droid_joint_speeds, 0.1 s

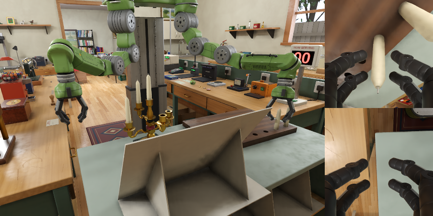R joints 47 -13 76 50 120 147 -17, 372 -508 1030, 0 0 -100, 0 100 0, 29, tips 18 -23 147, 18 22 147, -18 22 147, -18 -22 147. L joints 21 36 28 27 48 -107 -133, 650 348 958, 13 -20 -97, 83 55 -1, 33, tips 19 25 147, 18 -25 146, -18 -25 146, -18 25 147. Torso joints 818. Base. Camera 1176 -513 1321, -85 42 -33, 45 89 -2

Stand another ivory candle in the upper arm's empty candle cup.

[0.00, 0.00, 0.00, 0.00, 0.00, 0.00, 0.00, 0.77, 0.000, 0.000, 0.000, 0.000, 0.000, 0.000, 0.000, 0.000, 0.000, 0.000, 0.000, 0.000, 0.00, 0.12, -0.27, -0.06, -0.13, 0.28, -0.18, 0.73, 0.000, 0.000, 0.000, 0.000, 0.000, 0.000, 0.000, 0.000, 0.000, 0.000, 0.000, 0.000, 0.000, 0.000, 0.000, 0.00]
